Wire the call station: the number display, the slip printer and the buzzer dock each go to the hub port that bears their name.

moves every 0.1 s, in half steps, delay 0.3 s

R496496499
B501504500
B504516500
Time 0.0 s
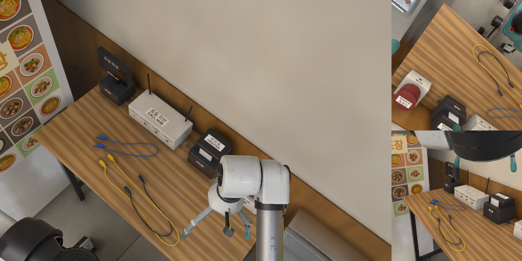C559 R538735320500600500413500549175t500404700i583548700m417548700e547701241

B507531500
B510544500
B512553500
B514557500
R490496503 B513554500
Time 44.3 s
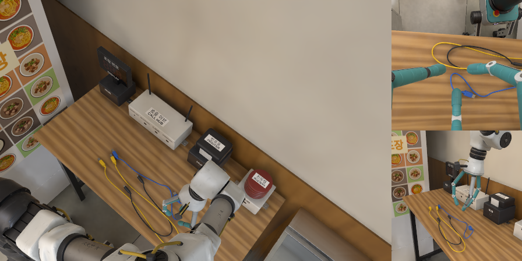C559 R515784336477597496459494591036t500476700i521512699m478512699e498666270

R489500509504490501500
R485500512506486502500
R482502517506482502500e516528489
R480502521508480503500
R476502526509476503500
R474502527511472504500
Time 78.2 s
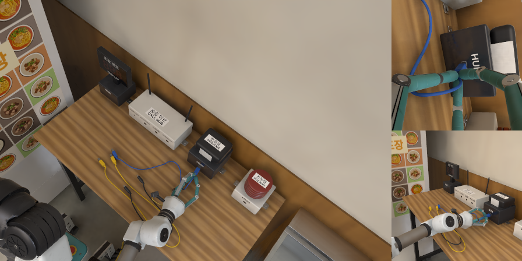C559 R531824386545529584570430486001t500496699i508506700m494505699e449796249

R497498503
R495496509t500506498
R497496514t500505498
R502496518
R508496520t500504498
R509496518t500504499
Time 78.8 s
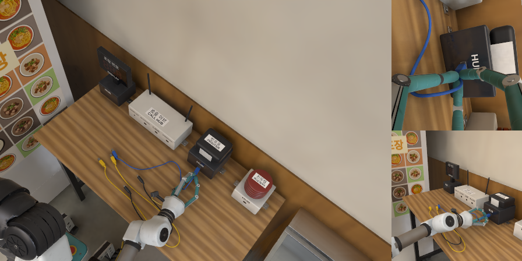C559 R531823387545529584570430486001t500497698i508506700m494505699e449796249

R511496518
R511496518t500504500m506495498
R513496517t500504500m504496498
R514494515t500504501
R516496516t500504501m503497499
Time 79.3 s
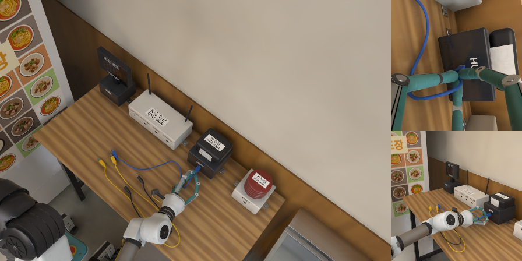C559 R531823389545529584570430486001t500496698i508505700m494505699e450797251

Rm503498499
R512496515
R508494509t500503500
R503496503
R499498497
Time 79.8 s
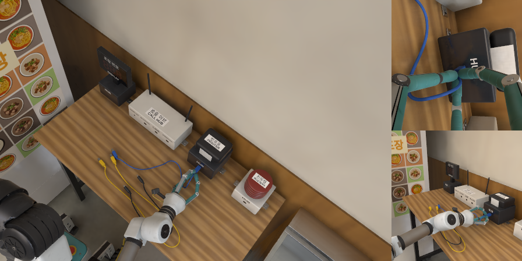C559 R531823389545530584571430487001t500495699i508505700m494504699e451797251

R495500496
R497500497
hold
hold
R498496499t500497500i499499499m499500500
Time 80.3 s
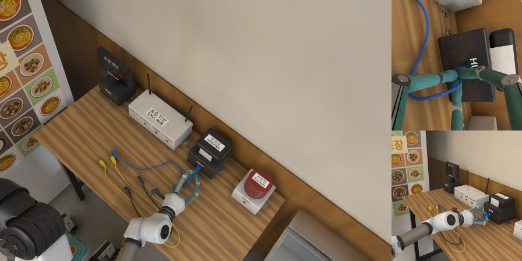C559 R531823389545529584570430487001t500495700i508505700m494504699e450797251

Rt500490499i504502498m494503500
R496496499t500483499i510506498m488507500
R491494495t500482499i516510498m486508500
R479484482t500490500i510506500
R465468471t500497501i504502501m496502500e488474460
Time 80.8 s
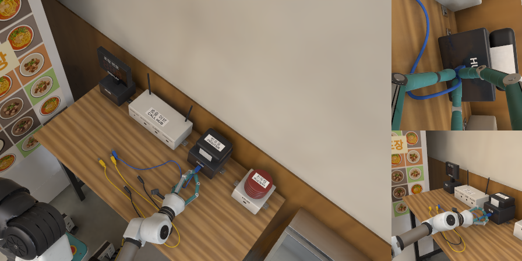C559 R531823389545529584570430486016t500485699i512507699m488507699e450797251

R450444473497496501500e503456446
R438426483495488503500
R422426501492476506500i499500500
R406438515486466510500
R394456527484458511500
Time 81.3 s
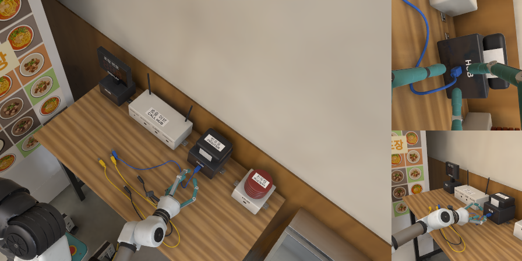C559 R525818385545530584571430487037t500475700i522512699m479512699e448794246

R385470535483456513500
R382488538482454515500
R380504537482454515500
R382516536482454515500
R384524537483454513500
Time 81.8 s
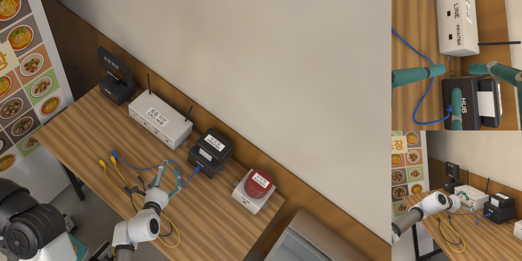C559 R504808389520540589575435512036t500475700i521513699m479512699e468774236

R389526536481456513500
R395524536481458513500
R402524534484460511500e586456588
R407526532484460511500e559488581
R408526530486464510500
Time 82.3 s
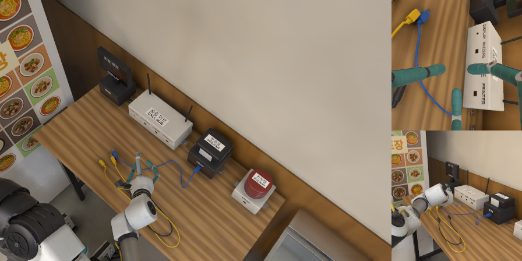C559 R475813397485553584572448546036t500475700i521513699m479512699e497756249

R412522529486468510500
R427516524489474507500
R453506514
hold
hold
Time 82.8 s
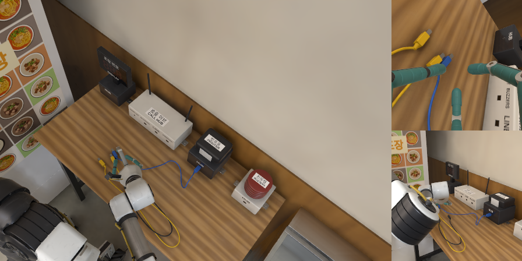C559 R458818403464558573563457565036t500475700i521513699m479512699e504758261

hold
hold
R493510521500498500500t500503500i499499500m502499500
R489520539t500509500i494496500m507496500
R488532542t500513500i490494500m510494500
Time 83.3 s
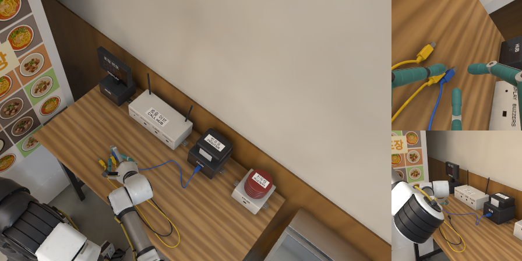C559 R453819404459559570559459569036t500475700i521513699m479512699e506760266

R490538530500498500500t500512500i490494500m510494500
R491536514t500506500i496498500m504498500
R492530504t500503500i496498500m504498500
R496520501t500504499i496498499m504498499
Rt500508497i491495497m509495497
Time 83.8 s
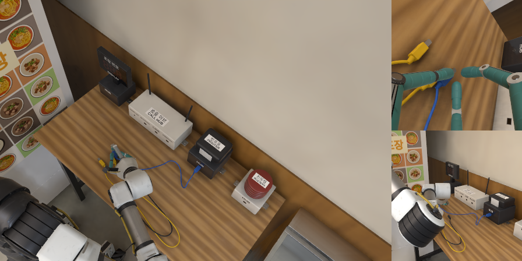C559 R452825410458559569559459570010t500490700i511506699m489506699e503768271

R496504499t500499500i499499500m499499500
Rt500496501m497500501
hold
Rt500495502m497500502
R500502500
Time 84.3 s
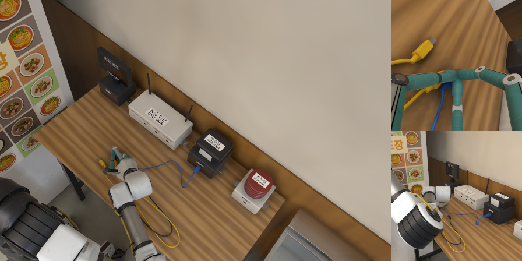C559 R451828410458559569558459570001t500494698i507504699m495504698e502771272

R505502504t500495502m496500502
R510502508t500495501
R516502510t500495501m496501501
R521504511m496501501
R521504511
R516504510
R511504506t500498501m500500499
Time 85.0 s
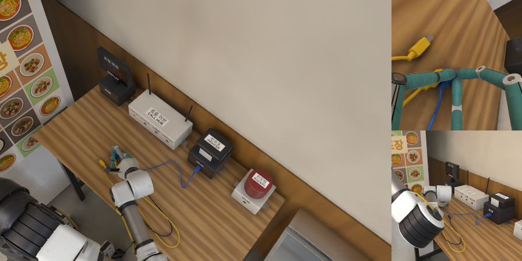C559 R453827411458558569559459570004t500491699i507504699m493504700e503770273

R505502504m502500499
R502494501t500499501
R502490501t500500501m501500500
hold
Rt500502500
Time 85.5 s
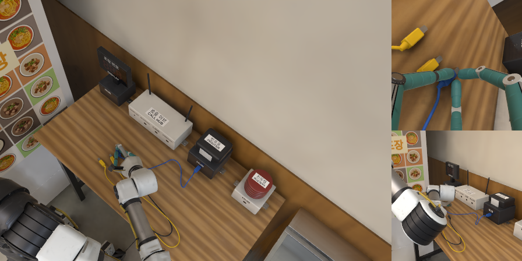C559 R456827413457558569559459570007t500489700i507504699m491505700e504769274

Rt500502499
Rt500502499
hold
hold
hold
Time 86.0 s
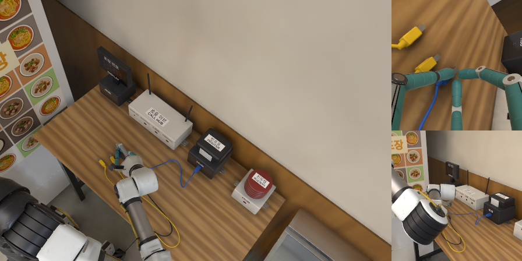C559 R456826413458559569559459570005t500491700i507504699m492505699e505768274

hold
R494496500
hold
hold
R496498499
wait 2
R500482487t500495500i505503501m496502500
R502468475t500490500i510506501m491505500
R505460468t500486500i513507500m488507500
R505462468
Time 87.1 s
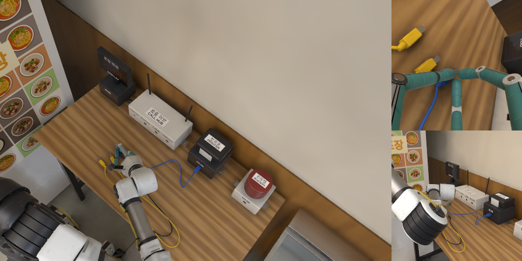C559 R456826413458559569559459570005t500491700i507504699m492505699e504769274

R503474478
Ri501501500
hold
R496496499
hold
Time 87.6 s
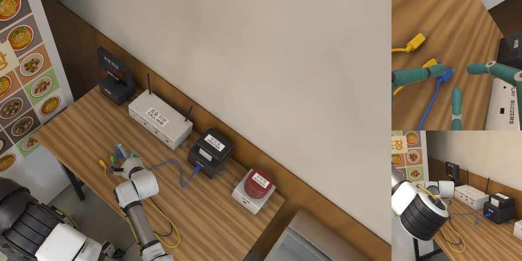C559 R457820407458559569559459570035t500476700i521512699m479512700e507760269

hold
R494514511500506500500t500502500i499499500m502499500
R491532520500510500500t500507498i492496498m508495498
R488544523500510500500t500503500i498499500m502499500
R489544520500510500500t500505499i495497499m505497499
R491540514t500498501i502501501m497502501
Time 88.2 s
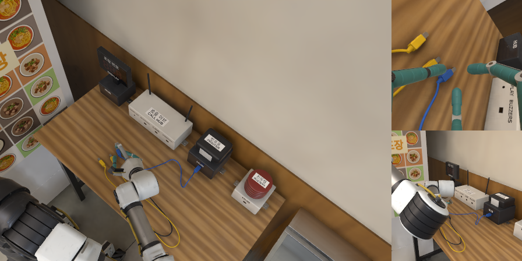C559 R457820407459559569559459570035t500476700i521512699m479512700e507760269

R492532510
R494520504
hold
R496506499t500496501
Rt500495501
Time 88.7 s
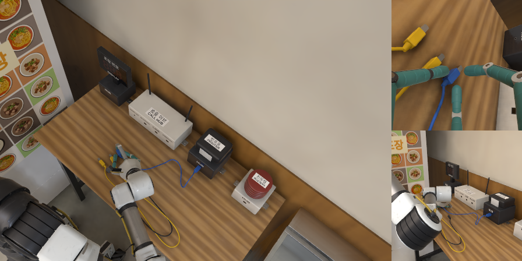C559 R456829412462558572563459566027t500481699i518510699m482511699e501772271

Rt500494501
Rt500493501
Rt500504502i501501500m505497501
Rt500505501
Rm506497500
Rt500502500m507496499
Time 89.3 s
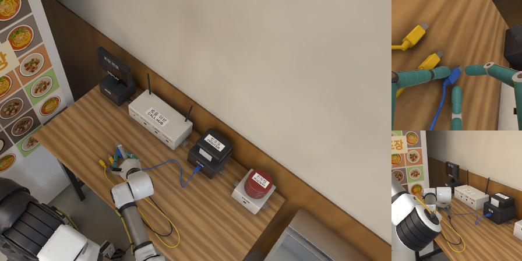C559 R456829412462559572563460566027t500482698i518510699m481511699e501773272

Rt500502500m507496499
Rt500503500m507495499
Rm507494499
Rt500504500m507492498
Rm508490496
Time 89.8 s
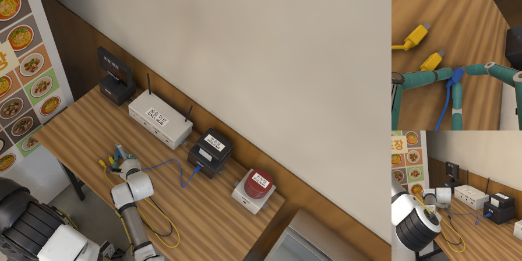C559 R456830412463559572563460566019t500487700i519511699m489507700e500773271

Rt500505500m508490496
Rm507489496
hold
hold
R496494499
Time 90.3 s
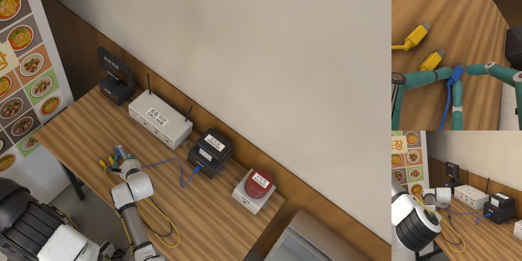C559 R456830412463559572563460566018t500486701i519511699m491506701e500773271

R496490499
R496478501
R497468503
R497460503
R497456503
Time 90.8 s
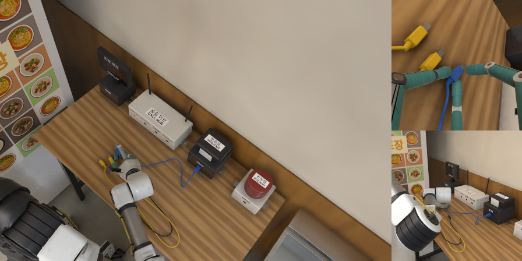C559 R456829412463559572563460566018t500486702i519511699m491505701e501773271

R497458501
R496464499
R496476499
R496486499
hold
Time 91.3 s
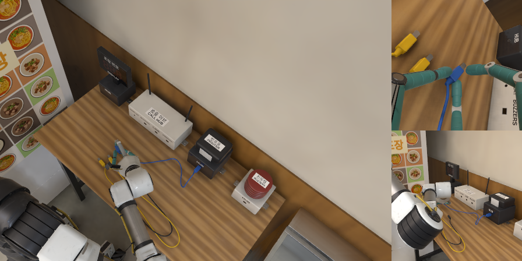C559 R456822412463559572563460566018t500486702i519511699m491505701e502770272

R498496499
hold
hold
R506492496502508513500
R515486494501516528500
R522484491502522539500
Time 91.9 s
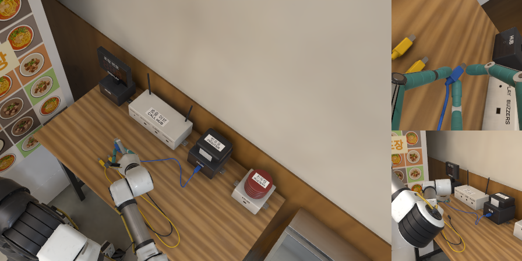C559 R456819412463559572563460566018t500486702i519511699m491505701e503769272

R527486490503524541500
R529488489503526541500
R532490487502526543500
R532496487502526543500
R531500489502526543500
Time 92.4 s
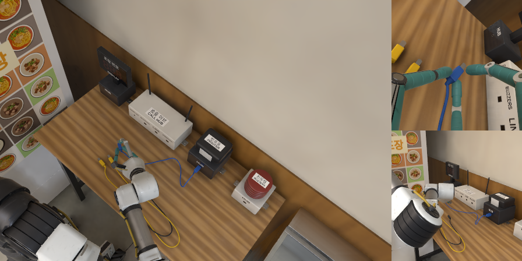C559 R460817411460550577578474557018t500486702i519511699m491505701e503765267

R530500491502526543500
R529502491500526542500
R529502491500526542500
R527504490501526540500
R529504491503526541500
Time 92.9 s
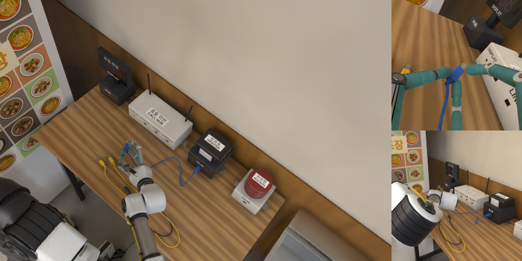C559 R468815409462535586592503539018t500486702i519511699m491505701e504759261

R528506493502526543500
R527504494502526543500
R525504494502524543500
R523502493503524541500
R523502493501526540500
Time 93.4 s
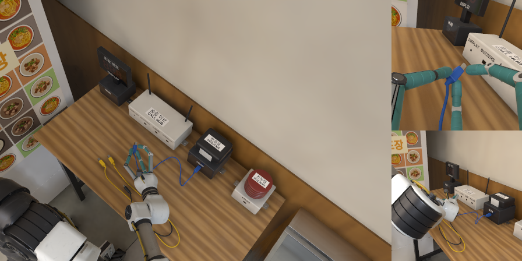C559 R475816408470523593592531522018t500486702i519511699m491505701e507753262

R523502495500526542500
R523502495502526543500
R523502495502526543500e497506497
R525500496502526543500e497506497
R526498498500526542500
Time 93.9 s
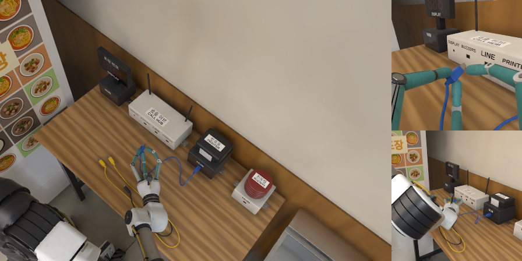C559 R482817407481514597581558507018t500486702i519511699m491505701e506754261

R525498500500526542500
R525500502500526542500
R526500505502526543500
R528500505503526541500
R527502507501526540500
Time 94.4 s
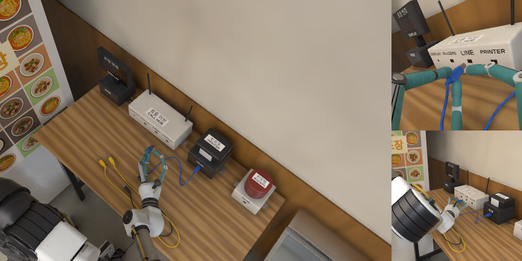C559 R488817407494510599562578496018t500486702i519511699m491505701e505756261

R523506512500526542500
R517508518500526542500
R510512527502522539500
R504516531501518530500
R502512526500512519500
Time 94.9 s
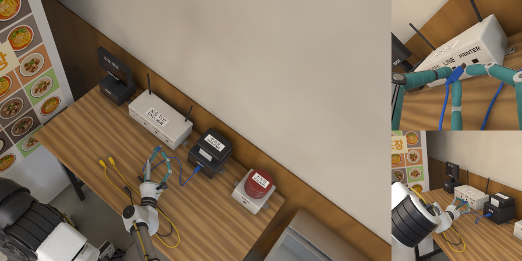C559 R495818408510509599534593488018t500486702i519511699m491505701e503760261

hold
hold
hold
hold
R506502508507500504500
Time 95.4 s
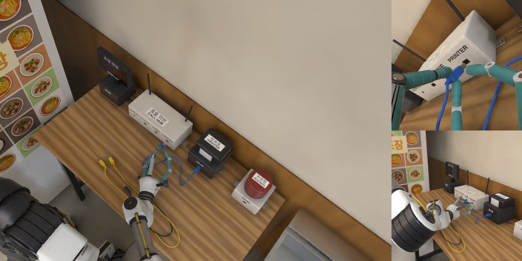C559 R497821413519511598516598486018t500486702i519511699m491505701e501767264

R512508515513500511500
R509510516
R504508514509500505500
R498504512
R496502511
R497500509
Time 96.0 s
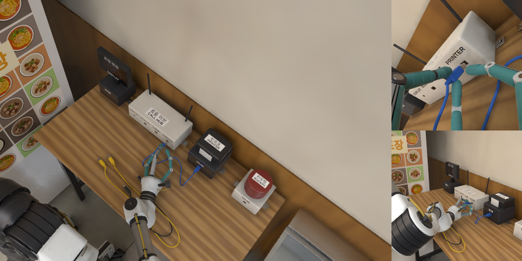C559 R499822415518507598512599491018t500486702i519511699m491505701e498772265

R499500508
R502500507500496500500
R507498504500490500500
R509498503500486500500
R510500501500484500500
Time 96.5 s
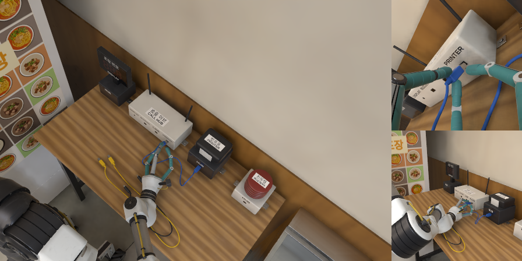C559 R499823417518505598512599493018t500486702i519511699m491505701e496775266

R510502501500486500500
R511504504500488500500
R509504505500492500500
R509504505500494500500
hold
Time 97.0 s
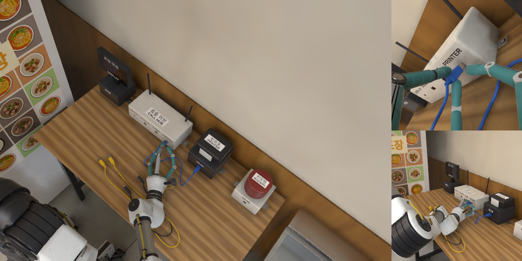C559 R500823418509505599512599494018t500485702i519511699m492504700e497774266

hold
R499500504
hold
hold
hold
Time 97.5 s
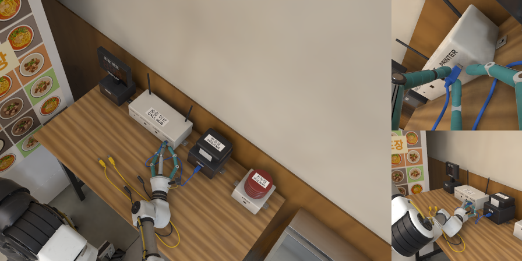C559 R502824418505505600512599494018t500484703i519511699m492504700e498774267

Rt500499496i496497500m493505499
Rt500496495i498499500m488507499
Rt500495496m487508499
Rt500496499m488508500
Rt500499501
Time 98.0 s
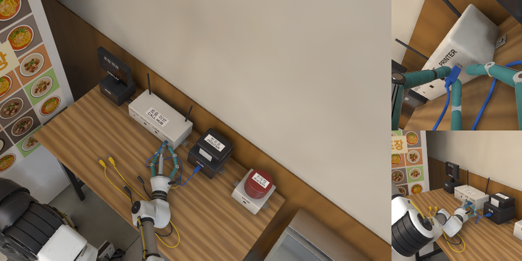C559 R502824418505505600512599494018t500484702i518511699m492505700e498774267

R491502497t500501502m492507501
R489504494497508497500
R484500492493516496500m495507501
R475496492487522494500
R469494492484528492500m497506501
